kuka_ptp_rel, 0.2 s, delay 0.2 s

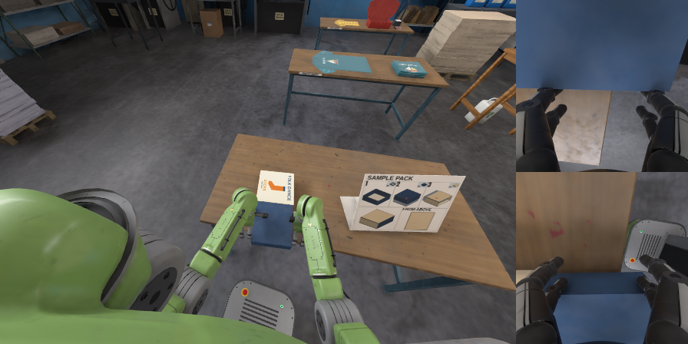R joints -21 -11 28 83 138 121 -31, 425 -70 47, 4 0 -100, -98 -17 -4, 111, tips 18 -64 146, 18 64 147, -18 64 146, -18 -64 146. L joints -8 -44 71 61 32 -104 50, 386 159 47, 4 0 -100, -98 -17 -4, 112, tips 18 63 147, 18 -64 146, -18 -64 146, -18 64 147. Torso joints 832. Base. Camera 103 23 851, 59 18 -79, 30 -96 0

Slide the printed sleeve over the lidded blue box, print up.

R: PTP_REL {A1 -0.04, A2 0.28, A3 -0.12, A4 -0.15, A5 0.08, A6 -0.27, A7 0.41}
R: GRIP(111.2)
L: PTP_REL {A1 0.25, A2 0.54, A3 -0.12, A4 -0.37, A5 0.04, A6 -0.04, A7 -0.23}
L: GRIP(112.4)
